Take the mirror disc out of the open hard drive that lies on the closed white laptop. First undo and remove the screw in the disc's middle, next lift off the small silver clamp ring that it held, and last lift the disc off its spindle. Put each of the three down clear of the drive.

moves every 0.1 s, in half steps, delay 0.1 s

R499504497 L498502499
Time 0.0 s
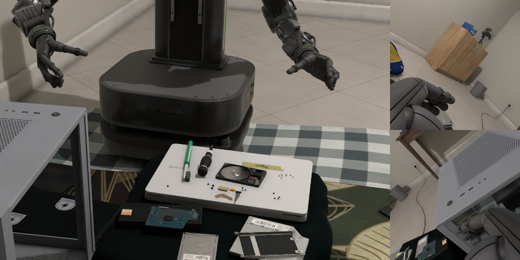C525 R430614574590526465459527413081t513490603i518589604m503589605r489590602l476588586e381612680 L568620584451512414413505550081t513510603i518411604m503411605r489410602l476412586e565616705

R499508497 L500508500
R499520497e496514507 L501520498e497512510
R498538499e495532509 L501538498e498530508
R498556499e497548510 L501556498e495546509
R498568499e497554510 L498566499e491554508
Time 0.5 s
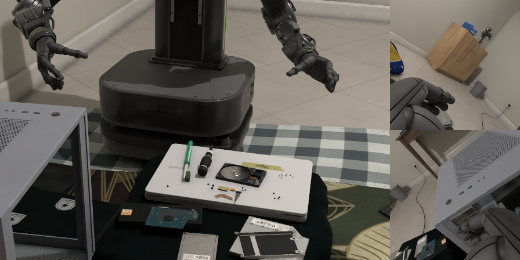C525 R430617574590526465459527413081t513490603i518589604m503589605r489590602l476588586e381616680 L569623583451512414413505550081t513510603i518411604m503411605r489410602l476412586e565620705

R499568497e498556508 L500568500e489556507
R501568498e498556508 L500566500e492556507
R501564498e498556508 L501562498e495554509
R498560499e496554507 L499558497e498552508
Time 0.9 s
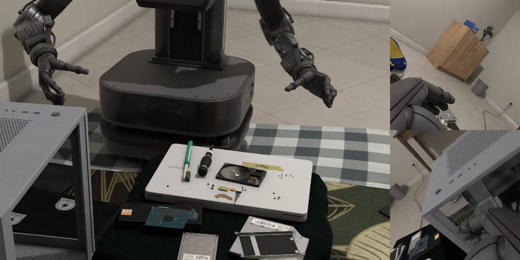C525 R430628574590526465459527413081t513490603i518589604m503589605r489590602l476588586e381625680 L569634584451512414413505550081t513510603i518411604m503411605r489410602l476412586e564630705

R498558499e496554507 L499556497e499550506
R498554499e496552507 L498554499e500550509
R498546499e495550504 L500546500e504546509
R499532497e494536503 L500532500e506532510
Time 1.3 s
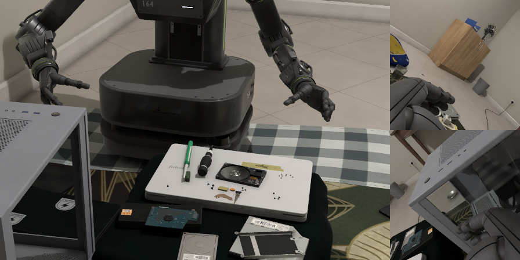C525 R430637574590526465459527413081t513490603i518589604m503589605r489590602l476588586e381634680 L568642583451512414413505550081t513510603i518411604m503411605r489410602l476412586e564638705

Re494520503 Le505516507
hold
hold
hold
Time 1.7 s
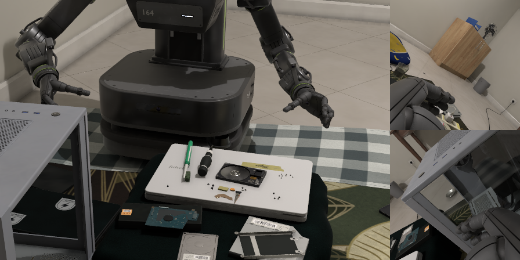C525 R430639574590526465459527413081t513490603i518589604m503589605r489590602l476588586e381637680 L568645584451512414413505550081t513510603i518411604m503411605r489410602l476412586e565641706

hold
Lr500504501
Li501500500m501500500r500524499l501513505
Li502500500r501550481l504539502
Lm502500500r502549460l506553481
Lr502527457l504538461
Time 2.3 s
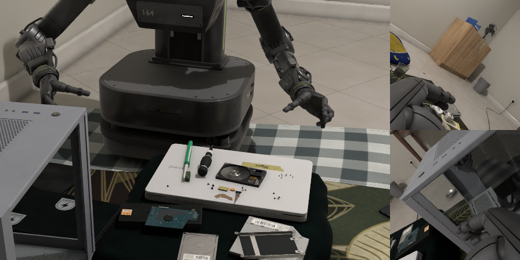C525 R430639574590526465459527413081t513490603i518589604m503589605r489590602l476588586e381637680 L568645584451512414413505550081t513510603i519411604m504411605r490451593l479441591e565641706

hold
hold
Ll500499495
L498502496499502497500t500496501i500507501m500504500r500500499l501500497
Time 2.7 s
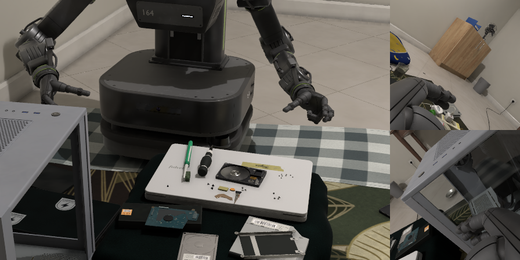C525 R430639574590526465459527413081t513490603i518589604m503589605r489590602l476588586e381637680 L568645584451512414413505550081t513511603i520411604m505411605r491466557l482468553e565641706

L492502493497508494500t500490501i500513501m500510500l501500498
L485500489496516486500t500489501i500514500m500512500
L477500484493524480500t500487500i500511500m500512500
L471500479492530474500t500488500i500512500m500512500
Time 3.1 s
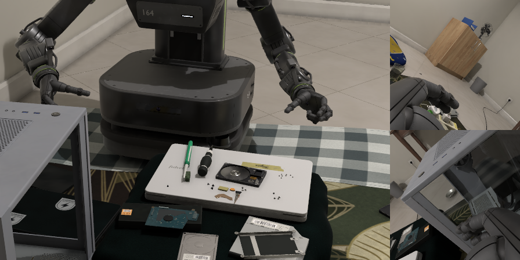C525 R430639574590526465459527413081t513490603i518589604m503589605r489590602l476588586e381637680 L567644583447513416416510554064t513500605i520425605m505421605r491466556l482467550e568640704

L467500477489534471500t500488500i500505500m500512500
L465500476488536468500t500494500i500505500m500505500
L465498476488538468500t500496500i500503500m500505500
L465498476490538469500t500499500i500501500m500501500
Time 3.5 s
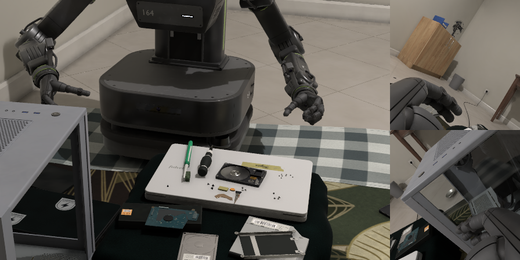C525 R430639574590526465459527413081t513490603i518589604m503589605r489590602l476588586e381637680 L561644579435517426431526567042t513488605i520434605m505433605r491466556l482467550e575639699

L465498476489536471500t501488498i500506499m500507498r500500498l500500498
L464498475489536471500t500498500i500501500m500501500r501500500l500500499
L464498475489536471500
L464496475488536468500r500500501l500500501
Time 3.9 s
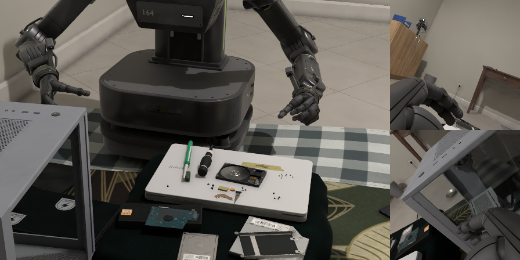C525 R430639574590526465459527413081t513490603i518589604m503589605r489590602l476588586e381637680 L556644576426523437448539576031t513481604i520438605m505438604r492466555l482467549e581637693

L464496475488536468500
L464496475488536468500
L464496475490536469500
L464496475490536469500
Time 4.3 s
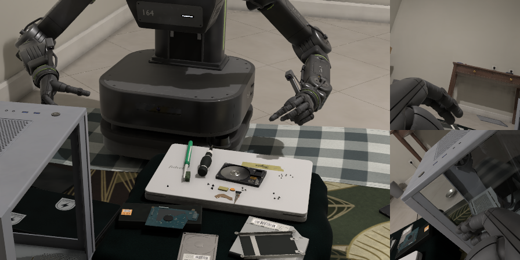C525 R430639574590526465459527413081t513490603i518589604m503589605r489590602l476588586e381637680 L550643573419533451472552581037t513485605i520436605m505436605r492466556l482467550e589634684

L464496475490536469500
L462496474488536468500
L462496474488536468500
L462496474488536468500
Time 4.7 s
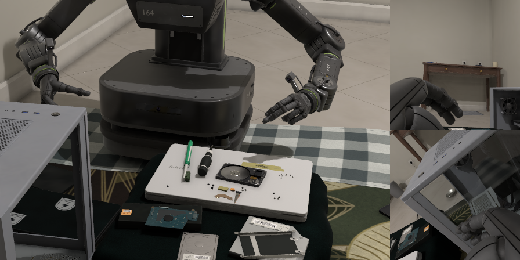C525 R430639574590526465459527413081t513490603i518589604m503589605r489590602l476588586e381637680 L544642570417545465498559580037t513485605i520436605m505436605r492466556l482467550e596629672

L462496474490536469500e523466431
L462496474489536471500e519466430
L461496476490536469500e516464428
L461498476488536468500e514460427
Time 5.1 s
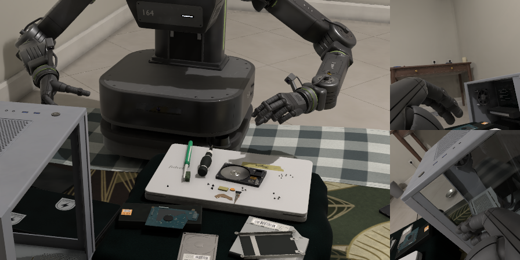C525 R430639574590526465458527413081t513490603i518589604m503589605r489590602l476588586e381637680 L536642566421558480528563573037t513485605i520436605m505436605r492466556l482467550e600623657

L461496476488536468500
L462496474488536468500
L462496474488536468500
L462496474488536468500
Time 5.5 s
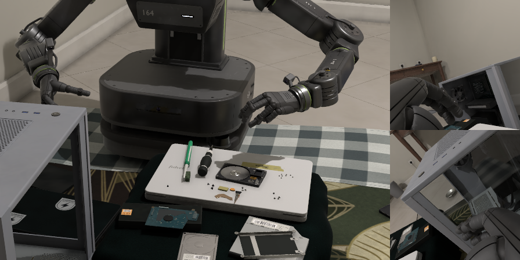C525 R430639574590526465458527413081t513490603i518589604m503589605r489590602l476588586e381637680 L530641562429570491552560560037t513485605i520436605m505436605r492466556l482467550e600617644

L461496476489536471500
L462498474488534468500
L462500474488534468500
L463506476488534468500
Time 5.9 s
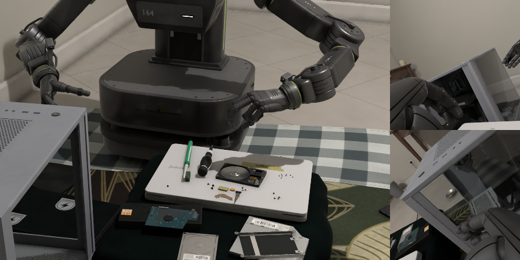C525 R430639574590526465459527413081t513490603i518589604m503589605r489590602l476588586e381637680 L524641559441581499572553544037t513485605i520436605m505436605r492466556l482467550e596616632

L464514477488536468500
L465520480488536468500
L467526481488536468500
L467528481487536470500
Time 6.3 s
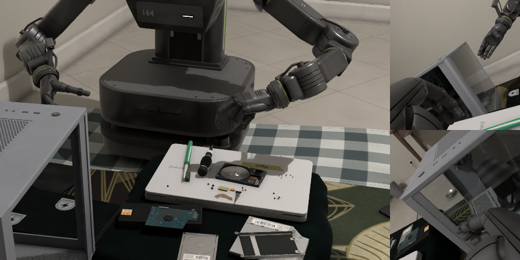C525 R430639574590526465458527413081t513490603i518589604m503589605r489590602l476588586e381637680 L519643556456590504588542524037t513485605i520436605m505436605r492466556l482467550e588617622

L467532481487536470500
L467532481487536470500e458488448
L467532481488536468500e460478449
L469530482489534471500e463470451
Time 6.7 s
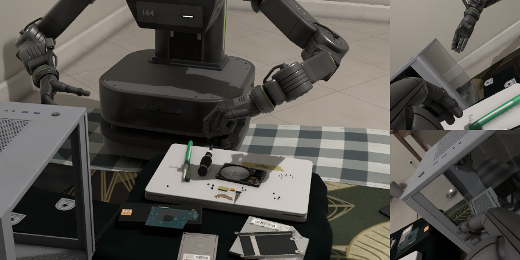C525 R430639574590526465459527413081t513490603i518589604m503589605r489590602l476588586e381637680 L514648554472596505596527503037t513485605i520436605m505436605r492466556l482467550e580616612

L472526484490530473500e470468460
L479522488491524479500e479468468
L483518490494518483500e488472477
L488514493495512488500e495478485
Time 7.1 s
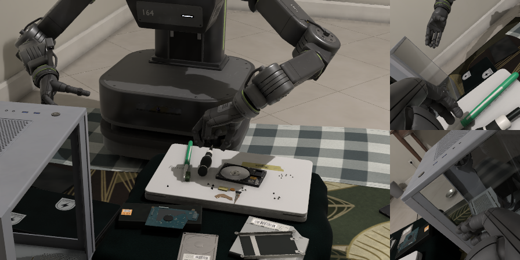C525 R430639574590526465459527413081t513490603i518589604m503589605r489590602l476588586e381637680 L510652551487599503598513485037t513485605i520436605m505436605r492466556l482467550e574612606

hold
hold
hold
hold
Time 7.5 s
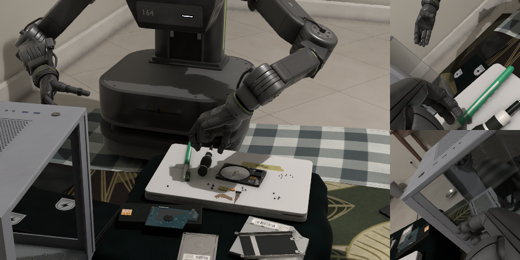C525 R430639574590526465459527413081t513490603i518589604m503589605r489590602l476588586e381637680 L509653551491600501598509481037t513485605i520436605m505436605r492466556l482467550e573611605

hold
hold
L499506497
hold
L500506496
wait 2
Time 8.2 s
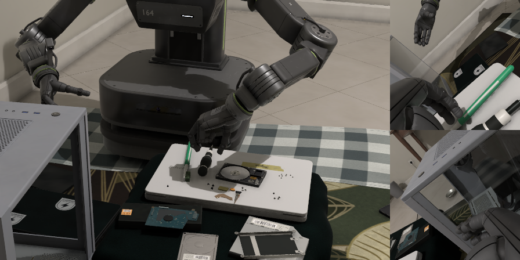C525 R430639574590526465459527413081t513490603i518589604m503589605r489590602l476588586e381637680 L509653551491600501598509481037t513485605i520436605m505436605r492466556l482467550e572611605

hold
L498510499
L496516500501500498500
L493526501e508492502
L491530500e506492501
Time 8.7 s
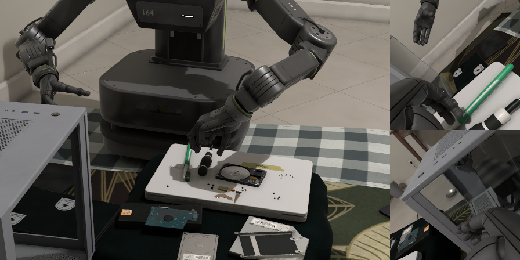C525 R430639574590526465459527413081t513490603i518589604m503589605r489590602l476588586e381637680 L509655551491600502598509481037t513485605i520436605m505436605r492466556l482467550e572611604

L494534499e506496501
L496536500500498500500
L498534499
L498530499
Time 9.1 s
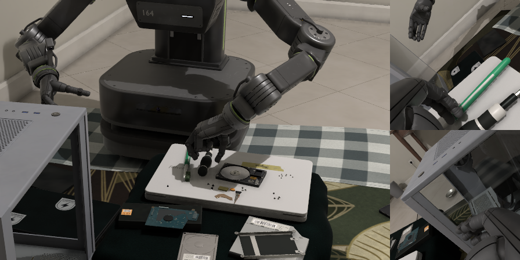C525 R430639574590526465459527413081t513490603i518589604m503589605r489590602l476588586e381637680 L508660551492600502598509482037t513485605i520436605m505436605r492466556l482467550e571612604

L499524497
L499518497
L499512497
hold
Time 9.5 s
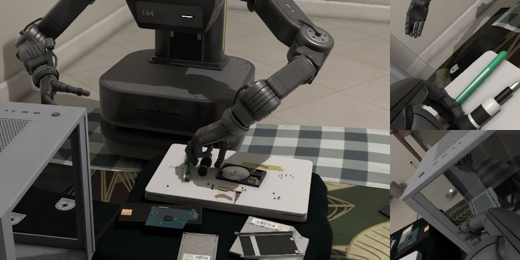C525 R430639574590526465459527413081t513490603i518589604m503589605r489590602l476588586e381637680 L508663551492600502598508482037t513485605i520436605m505436605r492466556l482467550e571613604

hold
hold
hold
hold
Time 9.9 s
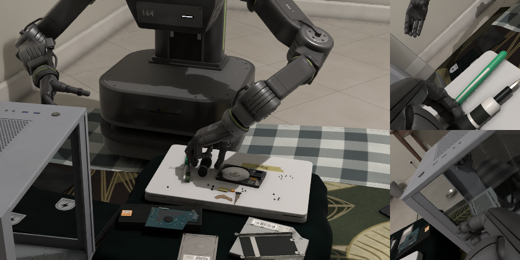C525 R430639574590526465459527413081t513490603i518589604m503589605r489590602l476588586e381637680 L508663551492600502598508482037t513485605i520436605m505436605r492466556l482467550e571613604

Lt500495500i500504500m500505500
Lt500494500i500505500
Li500505500m500505500
Lt500495500i500505500m500505500
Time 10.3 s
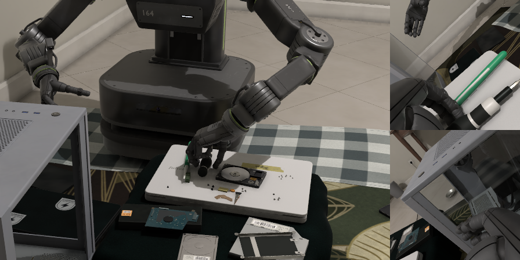C525 R430639574590526465459527413081t513490603i518589604m503589605r489590602l476588586e381637680 L508663551492600502598508482027t513480605i520441605m505440605r492466556l482467550e571613604

Lt500496500i500505500m500505500
Lt500496500i500505500m500505500
Lt499500500i500505500m500505500
Lt500493498i500503499m500503498r500500499l500500499
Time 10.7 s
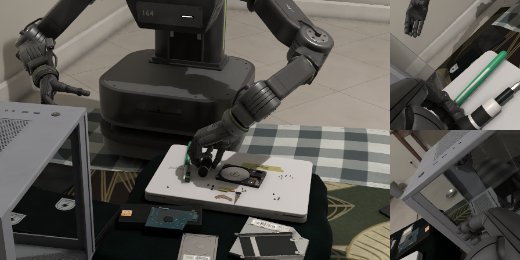C525 R430639574590526465459527413081t513490603i518589604m503589605r489590602l476588586e381637680 L508663551492600502598508482021t513479605i520445606m505445606r492466556l482467550e571613604

Lt501483495i499506498m499506497r500500497l501500498
Lt503474490i499510496m499509495
Lt503476491l501500498
Li498512496m500511496r500500498l501500498
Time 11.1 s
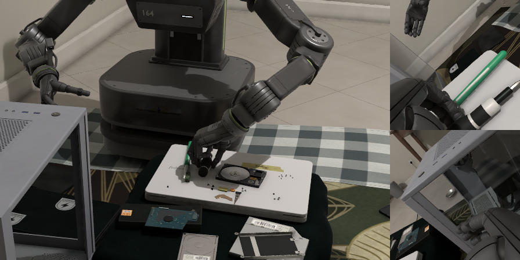C525 R430639574590526465459527413081t513490603i518589604m503589605r489590602l476588586e381637680 L508663551492600502598508482018t513476604i520445605m505445605r492466553l483467548e571613604

Lr500500498
Lt502478492r500500498l500500498
hold
Lm499512495r500500498l500500498
hold
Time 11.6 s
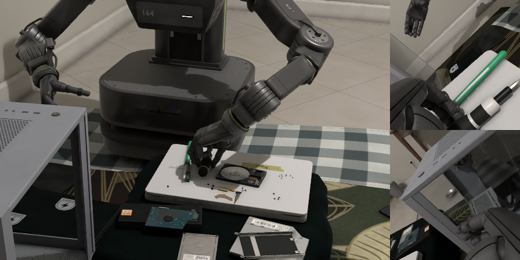C525 R430639574590526465459527413081t513490603i518589604m503589605r489590602l476588586e381637680 L508663551492600501598508482018t513476604i519445605m505445605r492466551l482467546e571613604

Rt509506502i500504498m500502500
Rt536527499i501513494m500509498r500505498l500501499 Lr500499498l500499499
Rt550553486i503524485m500522494r499512496l497505497
Rt537571469i504526482m500529487r497523488l493510492
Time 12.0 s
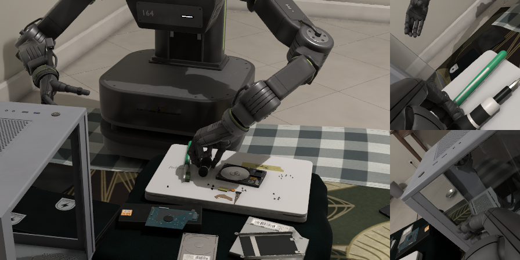C525 R430639574590526465459527413079t537505605i518596601m503596604r489593601l476588586e381637680 L508663551492600501598508482018t513476604i519445605m505445605r492466549l482467544e571613604

Rt500572461i504519483m500527484r496524484l492512490
Rt485547473m500514490r497517487l493511489
Rt485520489i501503497m501507493r499506495l496506494 Lr499499499l500499499
Rt494504499i498497503m500499500
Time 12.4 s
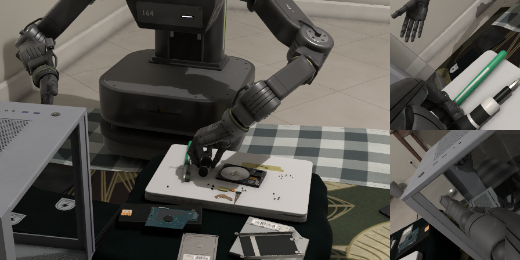C525 R430639574590526465459527413027t554582565i522618585m503626589r486619585l468600576e381637680 L508663551492600501598508482018t513476604i519445605m505445605r492465548l482466544e571613604

Rt496493506i493474518m499477513r501484512l499498501
Rt491481510i492446523m500433512r503445515l503473514
Rt482470507i495437515m502417479r505421488l510442504
Rt474463498i499453503m502440462r505436459l513438477
